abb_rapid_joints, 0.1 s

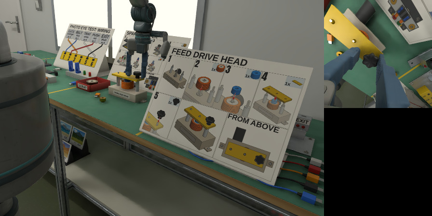R joints 0 49 96 0 35 151, 616 -1 115, 0 0 -100, 48 -87 0, 46. Torso joints 306. Base. Camera -149 -643 364, 77 53 -37, 59 -81 6
MoveAbsJ [0.1,49.1,95.6,0.2,34.8,150.7], vmax, fine, tool0;
g_MoveTo 46.2;
Set_torso [306.3];
Set_base [0.0,0.0,0.0];

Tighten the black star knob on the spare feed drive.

MoveAbsJ [0.1,49.2,95.6,0.2,34.9,150.7], vmax, fine, tool0;
g_MoveTo 49.3;
